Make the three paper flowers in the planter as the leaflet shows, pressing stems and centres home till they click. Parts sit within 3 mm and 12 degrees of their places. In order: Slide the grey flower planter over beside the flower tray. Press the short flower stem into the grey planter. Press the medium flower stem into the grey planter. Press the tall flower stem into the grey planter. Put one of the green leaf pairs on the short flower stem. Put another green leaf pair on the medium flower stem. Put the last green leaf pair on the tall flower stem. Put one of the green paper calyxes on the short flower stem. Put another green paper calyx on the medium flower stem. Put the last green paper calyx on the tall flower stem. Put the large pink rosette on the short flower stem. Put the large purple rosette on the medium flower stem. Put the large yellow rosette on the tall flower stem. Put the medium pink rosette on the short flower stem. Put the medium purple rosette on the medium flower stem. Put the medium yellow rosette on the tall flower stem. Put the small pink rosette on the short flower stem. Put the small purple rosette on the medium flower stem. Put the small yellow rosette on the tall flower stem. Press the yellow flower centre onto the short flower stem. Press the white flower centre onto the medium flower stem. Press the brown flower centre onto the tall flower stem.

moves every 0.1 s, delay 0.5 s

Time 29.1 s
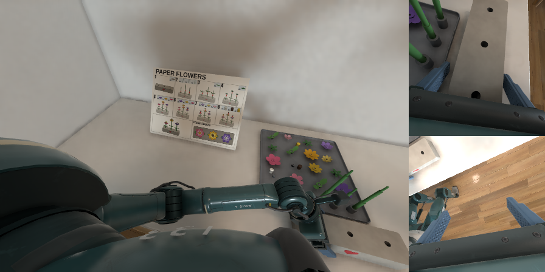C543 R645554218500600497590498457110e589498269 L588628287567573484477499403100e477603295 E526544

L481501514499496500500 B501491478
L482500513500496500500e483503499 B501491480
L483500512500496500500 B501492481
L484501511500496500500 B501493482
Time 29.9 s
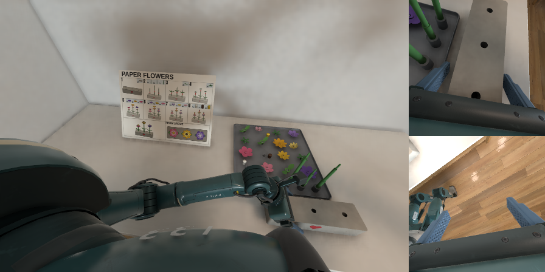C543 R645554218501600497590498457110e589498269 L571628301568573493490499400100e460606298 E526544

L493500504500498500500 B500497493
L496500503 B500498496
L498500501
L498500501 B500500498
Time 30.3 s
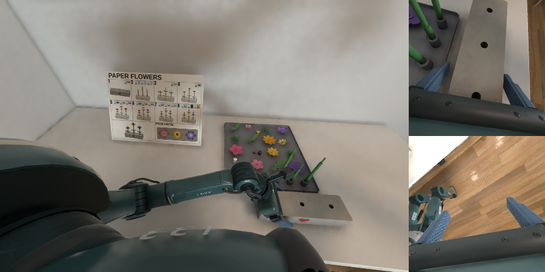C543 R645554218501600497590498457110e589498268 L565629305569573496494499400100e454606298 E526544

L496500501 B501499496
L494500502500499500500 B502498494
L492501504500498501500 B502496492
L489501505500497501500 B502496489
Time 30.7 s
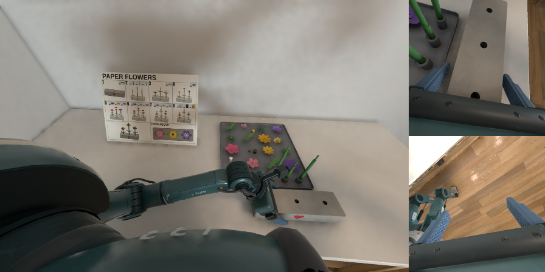C543 R645554218501600497590498457110e590498268 L562628306569573497497499400100e451606298 E526544

L487500505500497500500 B502495487
L485499506500497499500 B502494485
L483500507500497500500 B503494483
L482501507500496500500 B504493481
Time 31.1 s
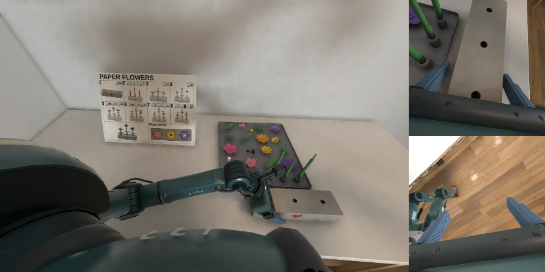C543 R645554218501600497590498457110e589498268 L560628307569573498498499400100e449606298 E526544

L480500508500496500500 B504493480
L479500507500496500500 B504492479
L478500507500496500500 B504492477
L477500507500495500500 B504491477
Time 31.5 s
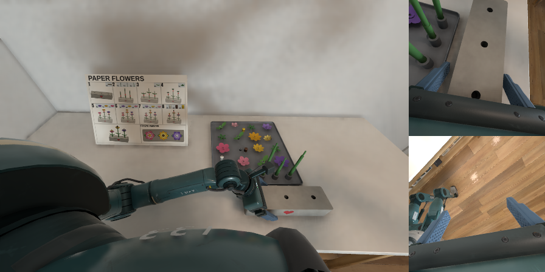C543 R645554218501600497590498457110e589498268 L554628309569573501502499400100e443606297 E526544

L476500506500495500500 B504491477
L476500506500496500500 B504491477
L477500506500496500500 B504492477
L477500506500495500500 B504492478
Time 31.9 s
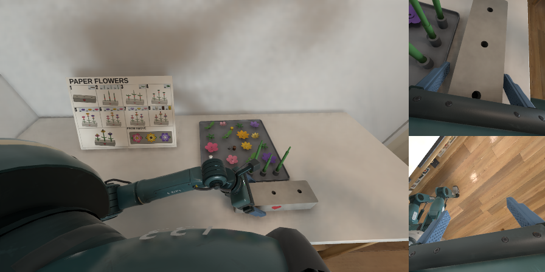C543 R645554218501600497590498457110e589498269 L545628312569572505508499400100e434605296 E526544

L478501504500496500500 B504492478
L480500504500496500500 B504492479
L481500503500496500500 B503493481
L482500503500497500500 B503494483
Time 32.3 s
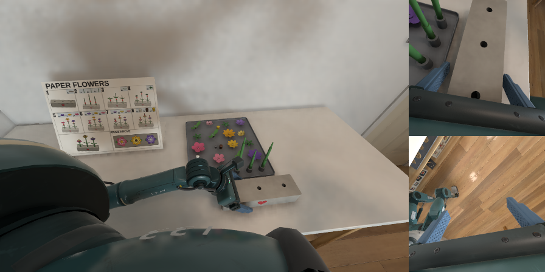C543 R645554218501600497590498457110e590498268 L533628315568572510516499401100e423602293 E526544

L483500502500497500500 B503494485
L486501502500497501500 B503495486
L489500502500498500500 B502496488
L491500502500498500500 B501497491
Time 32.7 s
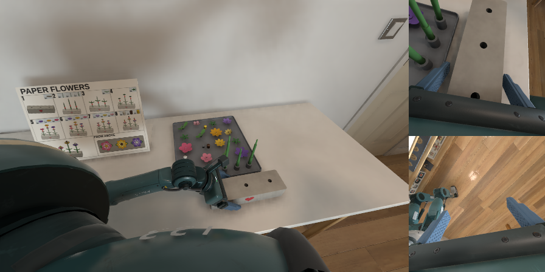C543 R645554218500600497590498457110e589498268 L525628317567573514522499402100e415600291 E526544

L493500501 B501497494
L495500500 B501498496
hold
hold
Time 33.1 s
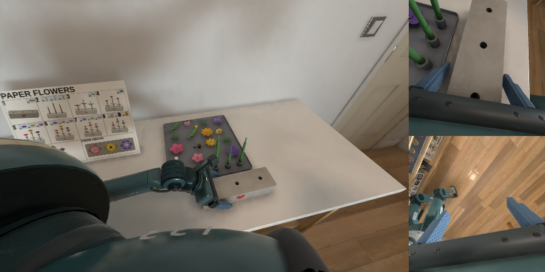C543 R645554218500600497590498457110e589498268 L518628318566573517526499403100e408596289 E526544

hold
hold
hold
L500500500
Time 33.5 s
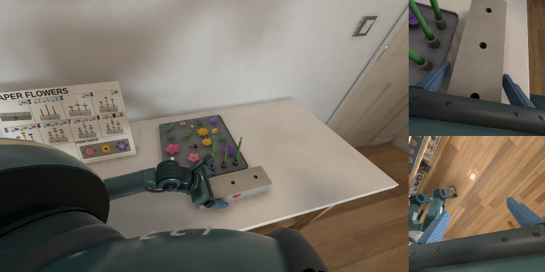C543 R645554218500600497590498457110e590498268 L515628318566573518527499404100e406594288 E526544

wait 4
L500485500
L500468500500502500500
L500454501500508501500
L500445502499514503460
L501441503499517503460
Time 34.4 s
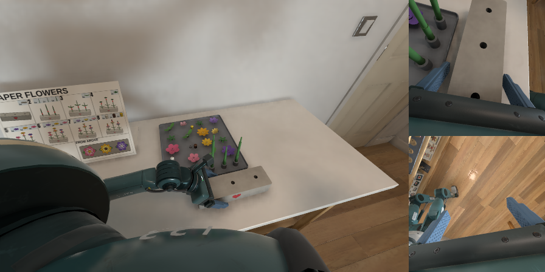C543 R645554218501600497590498457110e590498268 L515628318566573518527499404100e406594288 E526544

L501440505500518503460
L501440506500518503460
L501439508500518503460
L501439509500518502460
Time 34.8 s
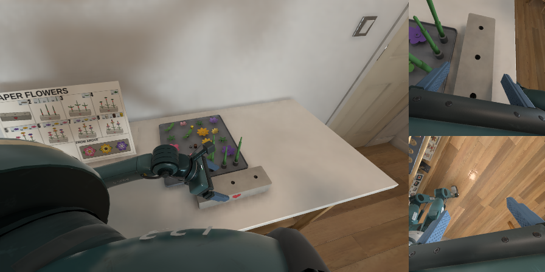C543 R645554218501600497590498457110e590498268 L515613318567573513520499402100e406591294 E526544

L501441511500518502500
L501441514500518502500
L501442517501517503500
L501444522501518503500e527454525
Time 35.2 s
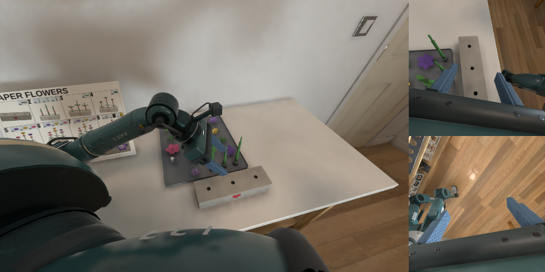C543 R645554218501600497590498457110e590498268 L516587321564577495493499400068e412580311 E526544

L501451527501518502500e516445519
L502470537501517502500e513450513
L504494544502517502500e514464508
L504524539502517502500e511482504
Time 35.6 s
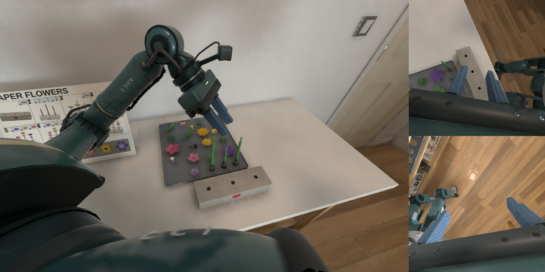C543 R645554218501600497590498457110e590498268 L516560326558579479467499406032e426569326 E526544

L503547529502517501500e505498501
L503559519503516501500
L502562512503517502500
L502562506503517502500
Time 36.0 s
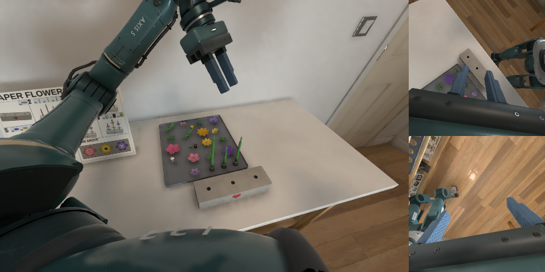C543 R645554218501600497590498457110e590498268 L517544342545582464440499420032e437544336 E526544

L502562502503517501500
L502562498503517501500
L502560495503517501500
L502554492503515501500
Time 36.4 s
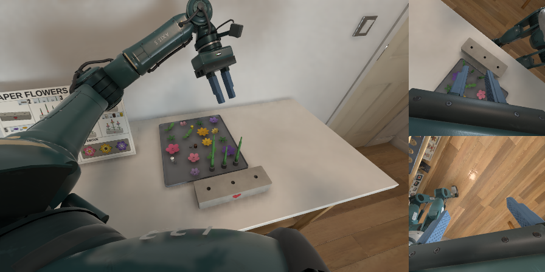C543 R645554218501600497590498457110e590498268 L518563351535584457423499436032e439545336 E526544

L502546490502512501500
L502534490501507500500
L502521492501502500500
L502510496
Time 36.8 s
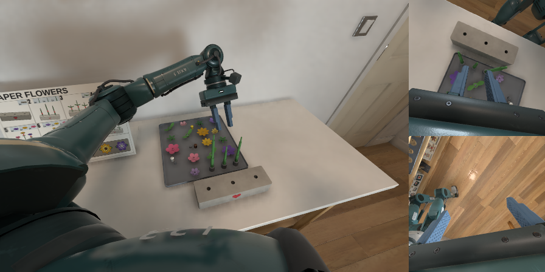C543 R645554218501600497590498457110e590498268 L519590351521586453409499458032e445555335 E526544

hold
L500500500500500500500
hold
L500500499
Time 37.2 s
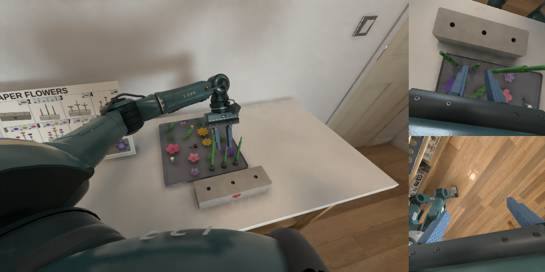C543 R645554218501600497590498457110e590498268 L520609346513587452404499473032e448564333 E526544

L501505497
L502510494
L503512492
L503511492
L502509494
L502507496
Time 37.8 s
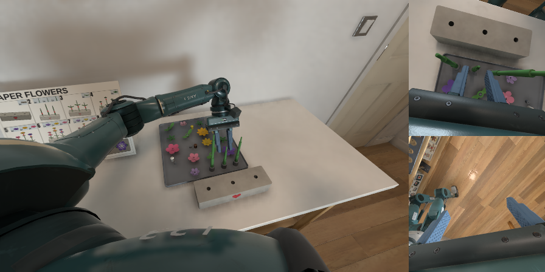C543 R645554218501600497590498457110e590498268 L521610346513587453404499473032e448564333 E526544

L501505498
L500503499
hold
L500500500
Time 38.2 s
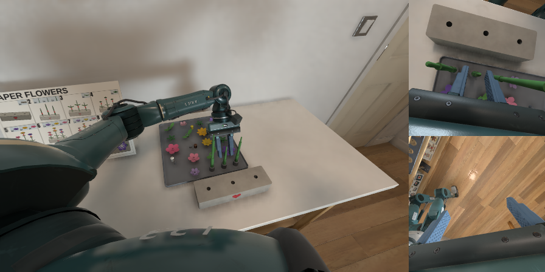C543 R645554218501600497590498457110e590498268 L522615343513587453404499473032e448566332 E526544

L500500500500501500468
hold
L500500500500500500500
hold
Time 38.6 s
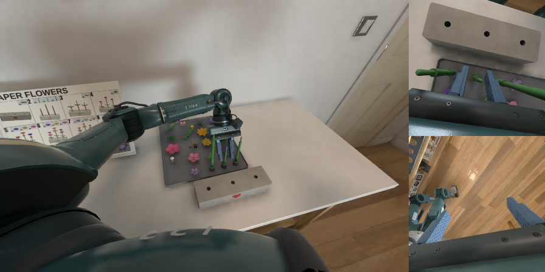C543 R645554218501600497590498457110e590498268 L522617342513587453404499473032e448568332 E526544

hold
hold
L500498500
L500493500
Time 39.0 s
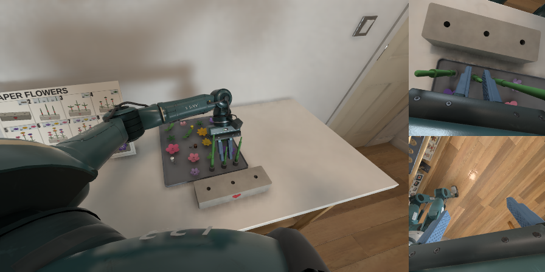C543 R645554218501600497590498457110e590498268 L522617342513587453404499473017e448568332 E526544

L500487500
L500483500
L501482500
L500485500
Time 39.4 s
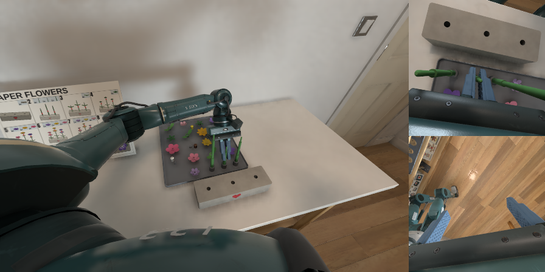C543 R645554218501600497590498457110e590498268 L522617342513587453404499473007e448568332 E526544

L500489500
hold
hold
hold
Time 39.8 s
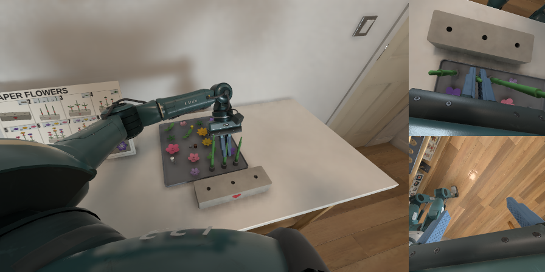C543 R645554218501600497590498457110e590498268 L522611342513587453404500473007e448566333 E526544

L502487496
L504473490
L506466478
L506466465
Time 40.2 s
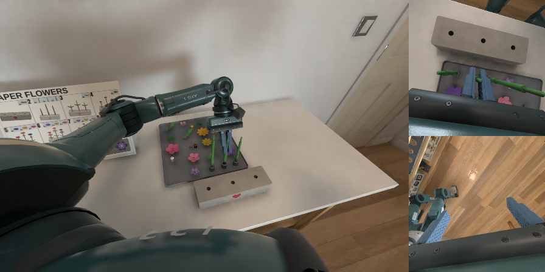C543 R645554218501600497590498457110e590498268 L522607342513587453404500473007e448564333 E526544

L498472456
L487481453500499500500
L471497458
L460511467
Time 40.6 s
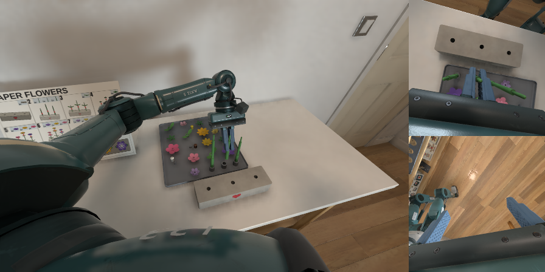C543 R645554218501600497590498457110e590498268 L523600339513587453404500473007e448562334 E526544

L464523481
L474530491
L486528496
L495521499
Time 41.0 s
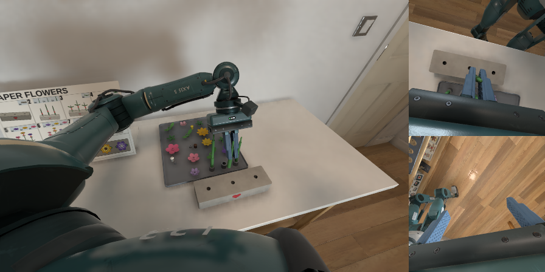C543 R645554218500600497590498457110e590498268 L521589320513588454404500472007e442560334 E526544

L499511500
hold
hold
hold
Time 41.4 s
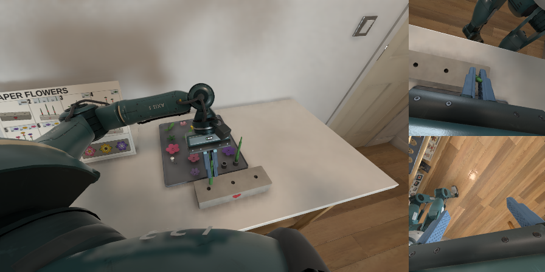C543 R645554218501600497590498457110e590498268 L507600312513587453404500472007e426564329 E526544

L499500501
L499501501
L499501500
L499502500
L499503500
L500505500
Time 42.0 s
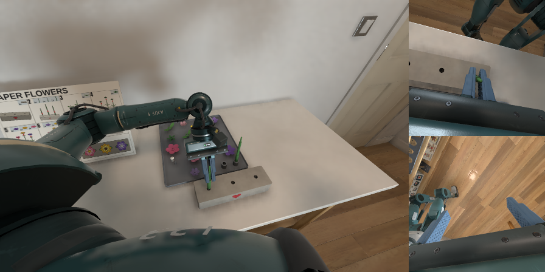C543 R645554218501600497590498457110e590498268 L507604312513587453404500472007e424566327 E526544

L500506500
L500506500
L500505500
L499506500501500501500
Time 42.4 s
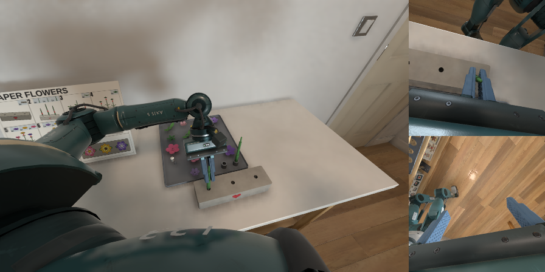C543 R645554218501600497590498457110e590498268 L506604312513587453404500472007e424566327 E526544

L499506500
L499506501
L499506501e500499500
L499507501e499498500
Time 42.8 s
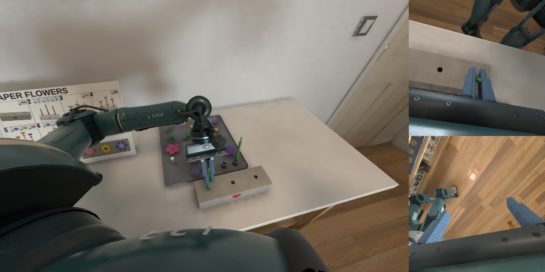C543 R645554218501600497590498457110e590498268 L506606312513587453404500472007e424567327 E526544

L499507500
hold
hold
hold
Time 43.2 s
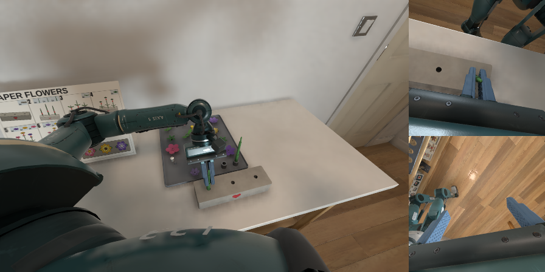C543 R645554218501600497590498457110e590498268 L506609312513588454404500472007e424568326 E526544

L499503501
L499505501
L499506501
L499506501
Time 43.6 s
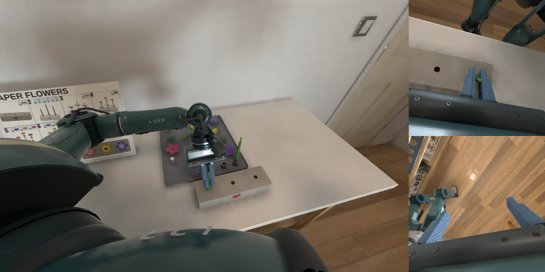C543 R645554218501600497590498457110e590498268 L506611312513588454404500472007e424568326 E526544

L499506501
hold
L499504501
L499502501
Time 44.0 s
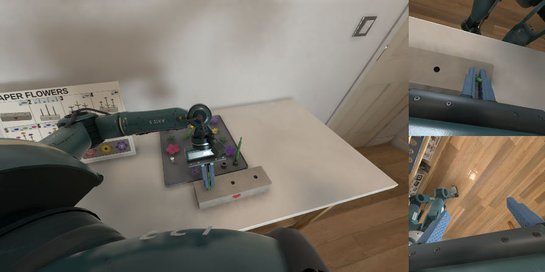C543 R645554218501600497590498457110e590498268 L506612312513588453404500472007e424568326 E526544

hold
hold
L500500500500500500500
hold
hold
hold
L500500500500500500525
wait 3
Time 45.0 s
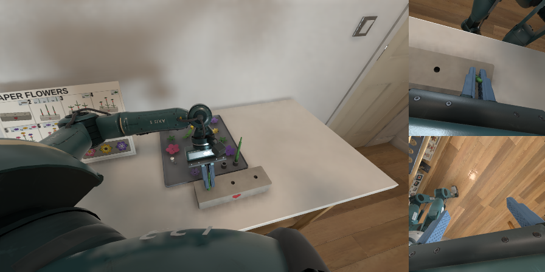C543 R645554218501600497590498457110e590498268 L506612312513587453404500472007e424568326 E526544

hold
hold
L500499500
L504490499500499500500
L509477497500497500500
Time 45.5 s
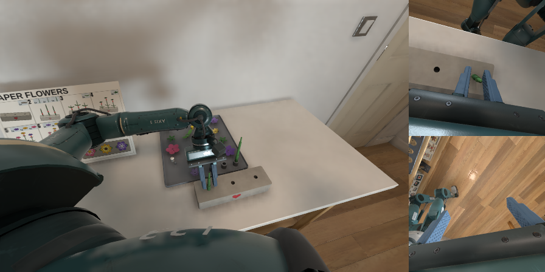C543 R645554218501600497590498457110e590498268 L506612312513588453404500472028e424568326 E526544

L515469494500488500500
L519467491500479500500
L521467491500473500500
L521469492500472500500
L522468493500471500500
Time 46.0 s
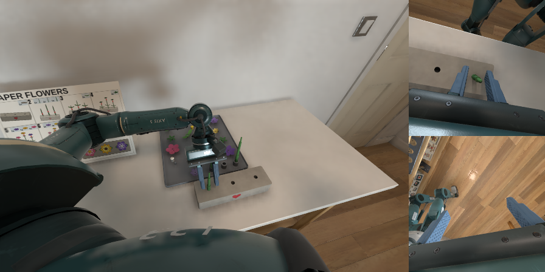C543 R645554218501600497590498457110e590498268 L507610312513587453404500472032e425568326 E526544

L522468493500471500500
L522468493499471500500
L522470494499471500500
L522470496500471500500
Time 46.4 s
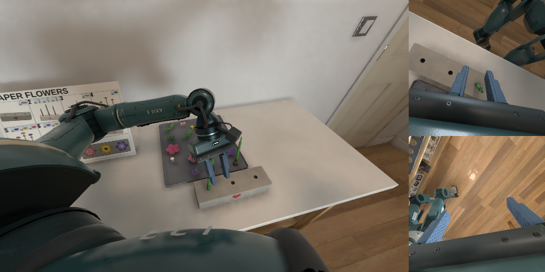C543 R645554218501600497590498457110e590498268 L515597309525588459415500447032e426564328 E526544

L523469498500471499500
L524472504500472499500
L524477511499472500500
L517492521499471500500
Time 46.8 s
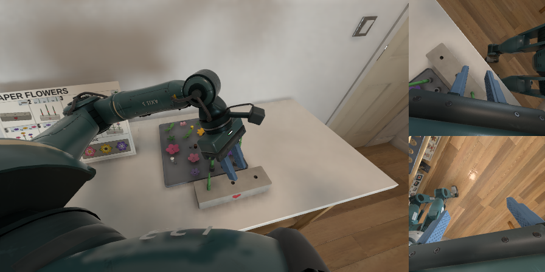C543 R645554218501600497590498457110e590498268 L524583306540588474446500416032e431559332 E526544

L508510530500471500500
L500521533500471500500
L496527532500471500500
L494529529501472500500
